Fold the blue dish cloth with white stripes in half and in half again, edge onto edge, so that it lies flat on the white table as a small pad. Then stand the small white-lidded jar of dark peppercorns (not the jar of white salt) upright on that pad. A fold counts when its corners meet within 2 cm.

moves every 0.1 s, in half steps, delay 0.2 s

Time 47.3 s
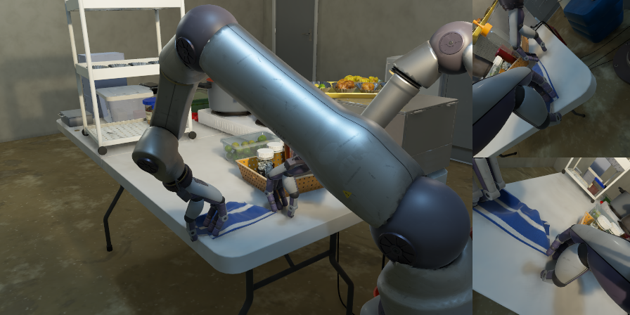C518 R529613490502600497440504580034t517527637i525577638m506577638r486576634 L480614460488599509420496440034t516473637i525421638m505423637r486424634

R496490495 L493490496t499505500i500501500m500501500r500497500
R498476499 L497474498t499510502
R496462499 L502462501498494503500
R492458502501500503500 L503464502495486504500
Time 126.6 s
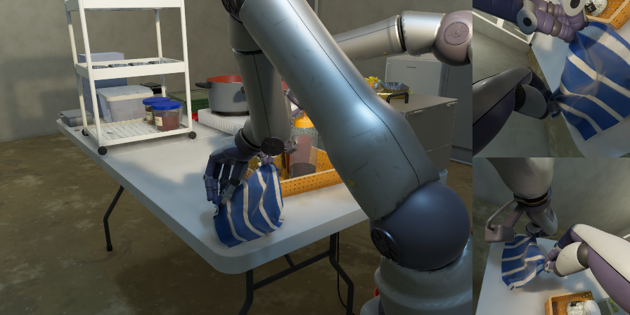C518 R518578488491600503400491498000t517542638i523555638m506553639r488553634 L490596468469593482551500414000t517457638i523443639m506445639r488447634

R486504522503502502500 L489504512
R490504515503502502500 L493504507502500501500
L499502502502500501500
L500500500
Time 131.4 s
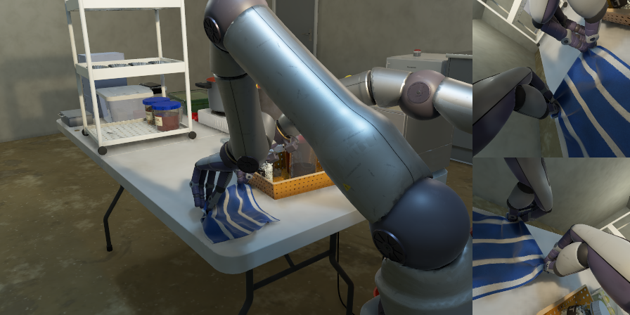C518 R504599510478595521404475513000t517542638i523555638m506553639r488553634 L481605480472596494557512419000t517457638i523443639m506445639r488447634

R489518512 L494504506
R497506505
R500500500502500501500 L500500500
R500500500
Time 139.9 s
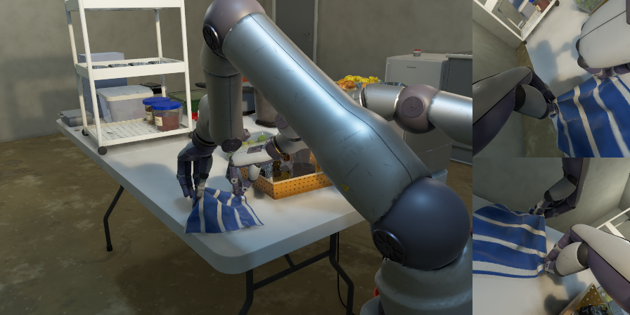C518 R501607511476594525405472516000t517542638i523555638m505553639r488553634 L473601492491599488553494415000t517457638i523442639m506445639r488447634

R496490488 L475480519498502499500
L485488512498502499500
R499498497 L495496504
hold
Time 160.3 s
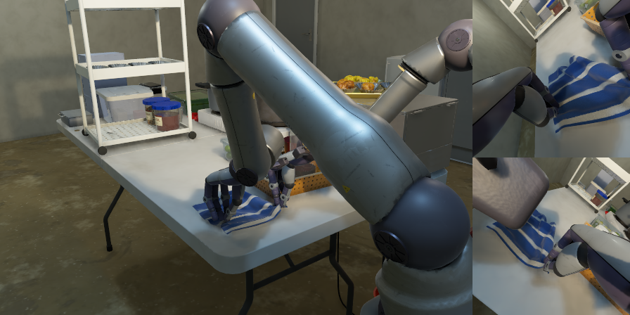C518 R528608493493600495431499572000t517542638i523555638m505553639r488553634 L492610477488599503564510424000t515461634i522452636m505452636r488448633

Li499507496m500500498r500496500
Li499507496
L500500500
L501502498t503490496i500501499m500497500r500495501
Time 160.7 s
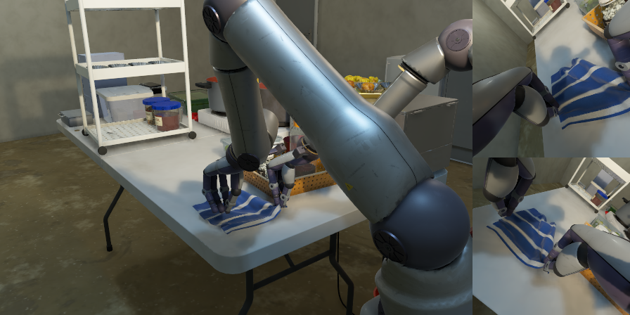C518 R528608493493600495431499572000t517542638i523555638m505553639r488553634 L492605476492600499564504424000t515460634i522452636m506452636r488447633

L504504498t501506501i501486502m500482504r499485501
L505506496t500521502i502473502m500468505r498480501
L505506496t500524503i503471501m500477501r498479500
L505508496i502482500r499488499
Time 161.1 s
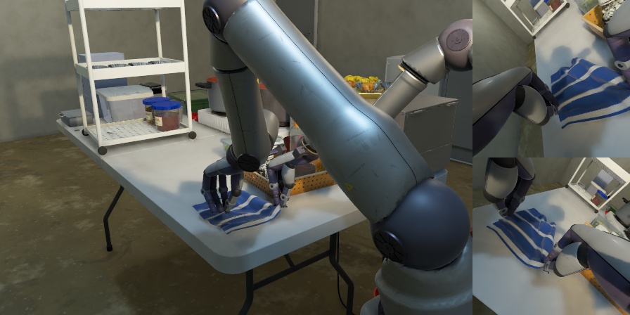C518 R528608493493600495431499572000t517542638i523555638m505553639r488553634 L492605475492600499564504424000t516457634i523445637m505444637r487438634

L505508496i501492499m500495498r499493499
L505506496
L505506496r500498500
Lt500499500i500501500
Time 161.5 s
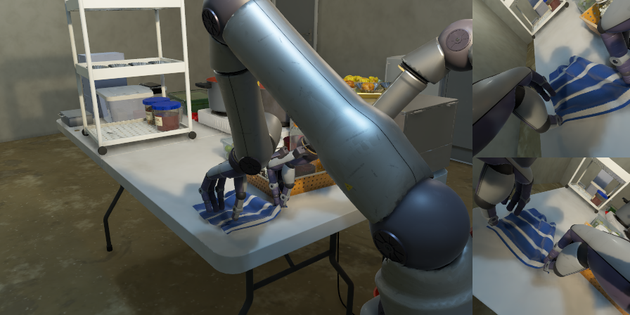C518 R528608493493600495431499572000t517542638i523555638m505553639r488553634 L493607474492600499564504424045t516480636i525417639m505420638r485418634

Li500501500
L500500500
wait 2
L497512505
L493522507
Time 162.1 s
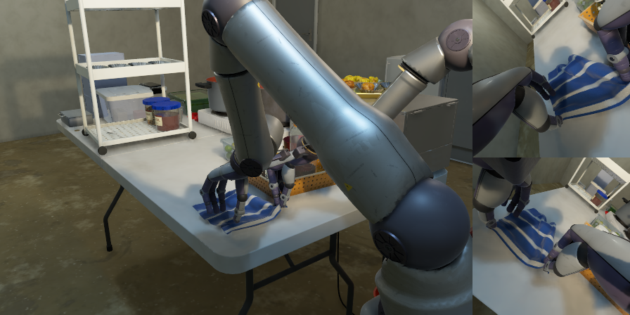C518 R528608493493600495431499572000t517542638i523555638m505553639r488553634 L494608474492600499564504424047t516480636i525417638m506417638r485416634

L491526511
L491522511
L491522511
L492518509
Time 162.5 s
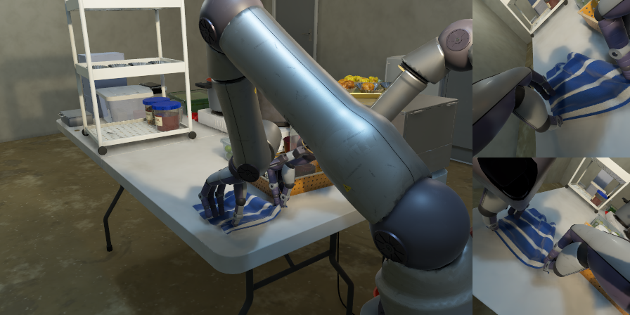C518 R528608493493600495431499572000t517542638i523555638m506553639r488553634 L493612475492600499564504424047t516480636i525417638m505417638r485416634

L496510507
hold
L500508500502500501500t501497501
hold
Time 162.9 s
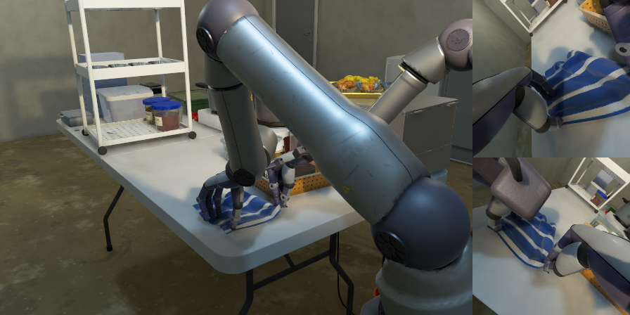C518 R528608493493600495431499572000t517542638i523555638m506553639r488553634 L491614477492600498564504424049t516482636i525417638m505417638r485416634

hold
L500512500t501496500i500503500m500503500r500503500
Lt501491500i499509500m500508500r501509500
Lt501486500i499512500m500512500r501512500
Li499505500m500507500r500505500
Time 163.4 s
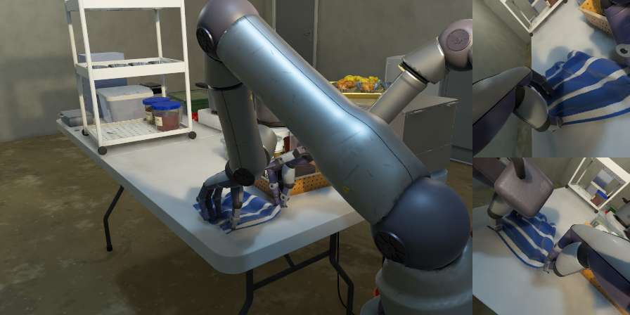C518 R528608493493600495431499572000t517542638i523555638m505553639r488553634 L491614478493600498564504424048t515483637i525418638m505418638r485417634

L500512500502500504500t502491499i500505500m500505500r500505500
Lt502492499
L501514498503500502500t502492498i500504499r501507500
L501512498503500502500t503483496i499508497m500504498
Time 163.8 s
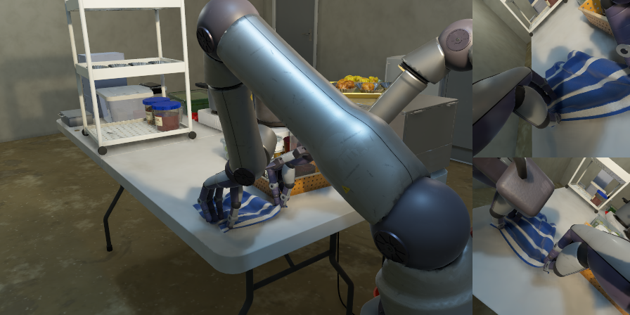C518 R528608493493600495431499572000t517542638i523555638m505553639r488553634 L491614477492600498565504424029t515474637i524427638m505428638r486427634

L500512500503500502500t504475492i499513495m500507497r500504500
L500510500t503478493i499512496
Lt502488496m500504499r500502500
L501504498502500501500t501493498i500504499
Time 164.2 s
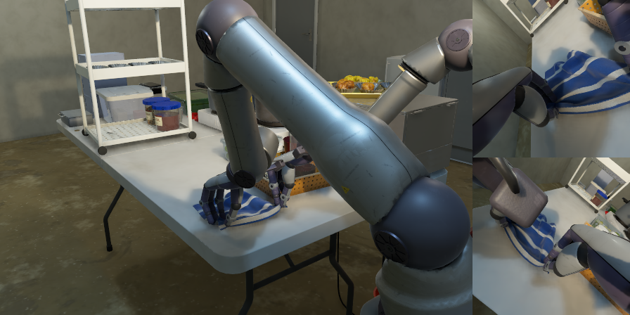C518 R528608493493600495431499572000t517542638i523555638m506553639r488553634 L491615477491600500564505424005t517457633i524437635m506433636r487434634

Lt501497500i500503500m500502500r500502500
Lt500501501i500501501m500501501r500502500
Lt500500501i500502500r500503500
Lt501491497i499507498m500504499
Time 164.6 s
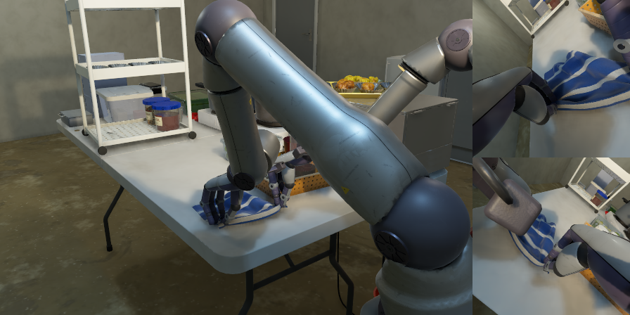C518 R528608493493600495431499572000t517542638i523555638m505553639r488553634 L491615478490600501564507424001t517454633i523438635m505435636r487436634

L499508497500500500500t502486495i499510497m500506498r500502500
L499508497502500501500t502485494
Li499511496m500506498r500502500
Lt502484494i499512496m500506498r500502500
L501508498499500502500
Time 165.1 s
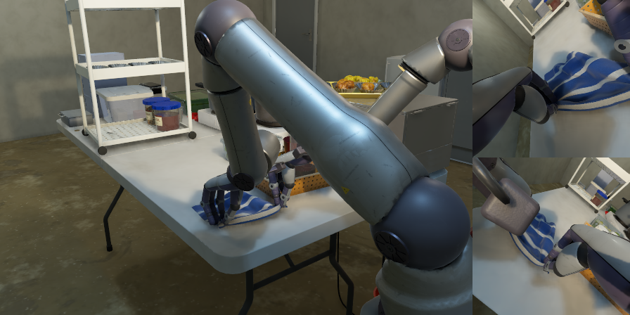C518 R528608493493600495431499572000t517542638i523555638m505553639r488553634 L491615478490599502564508424000t517454634i523439637m506437637r487439634

Lm500507497r500501500
Lt502483493i499513495r500502500
Lt502482493m500507497
hold
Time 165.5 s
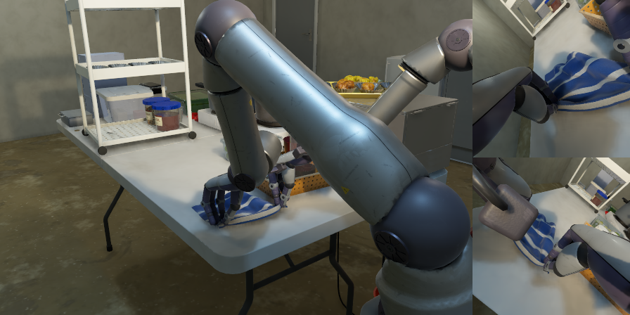C518 R528608493493600495431499572000t517542638i523555638m505553639r488553634 L491615478489599503564509424000t517454634i523439637m506438637r488441634

hold
L501504498i499514495m500508497
L501498498
L501490498r500501500
L503484499t502481492i499515494m500508497
L502480501r500501500
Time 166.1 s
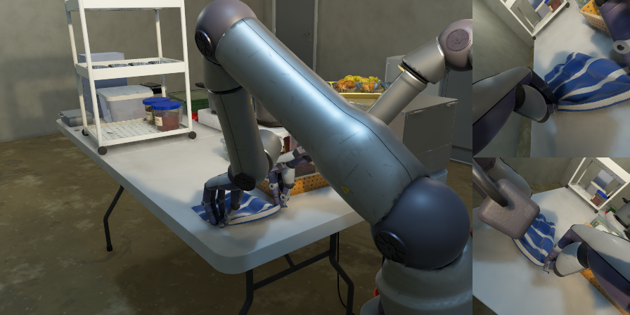C518 R528608493493600495431499572000t517542638i523555638m505553639r488553634 L491614477489599502564509424000t517454635i523439638m506439637r488443634

L502478501r500501500
L502476501t502480492m500508496
L502476501
L502480501i499516494
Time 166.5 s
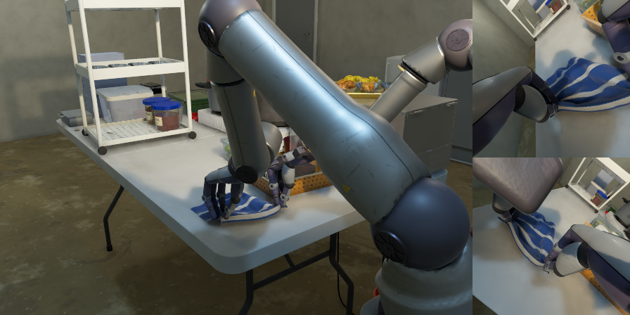C518 R528608493493600495431499572000t517542638i523555638m505553639r488553634 L492610478489599502564509424000t517454635i523439638m505439638r488444634

L502484501r500501500
Lt502480491
Lt502479491m500509496
hold
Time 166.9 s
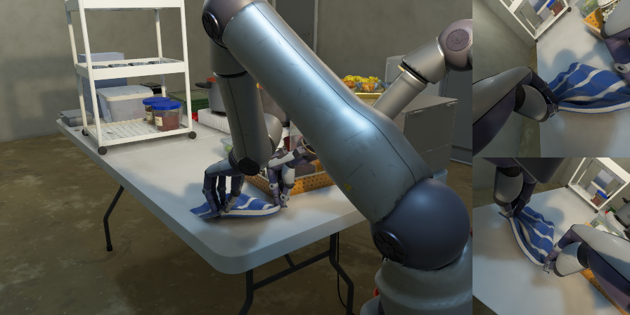C518 R528608493493600495431499572000t517542638i523555638m505553639r488553634 L492606478489599502564509424000t517454635i523439638m505439638r488445634

hold
Li499517493
Lr500501500
hold
R499486497 L499488497499500497500
R498466496 L497472491496500492500
R497452493497502501500 L496462485492502490500
R497450493 L498460484492502490500
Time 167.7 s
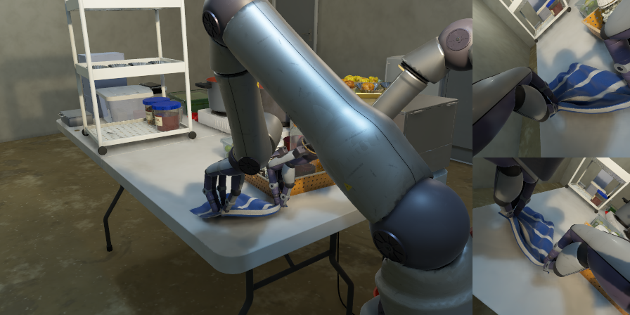C518 R528607493493600495431499572000t517542638i523555638m505553639r488553634 L492605478490599502564508424000t517454635i523439638m506440638r488446634

R497448493 L498458484492500490500
R498450492498502499500 L498460482492500490500
R499450490 L499460480494500491500
R500450486498502499500 L501460477494500491500
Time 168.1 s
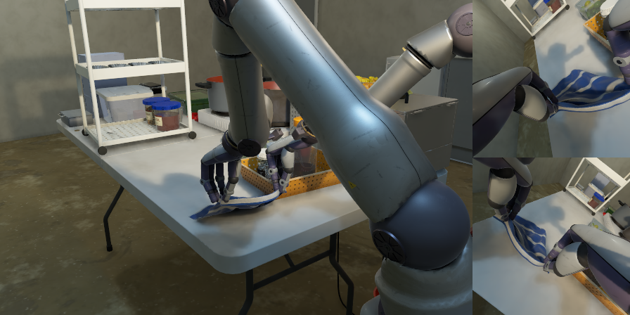C518 R527596492492600494432499573000t517542638i523555638m505553639r488553634 L492597474497600496564499423000t517454635i523439638m505440638r488446634

R501450484496504499500 L502462472491500492500
R499450480 L501462469491500492500
R499450480497502498500 L504462469493500493500
R501448481497502498500 L504462469493500493500
